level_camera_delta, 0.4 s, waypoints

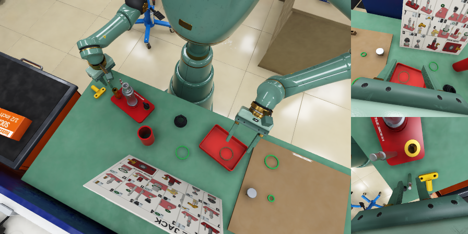R -305 786 494, 0 100 0, -62 0 -78, 33. L 226 674 168, -38 67 -64, -86 0 51, 67. Base. Camera 853, 1 93 37, 100 -1 0

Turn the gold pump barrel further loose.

R502459498500500500500 L500500500
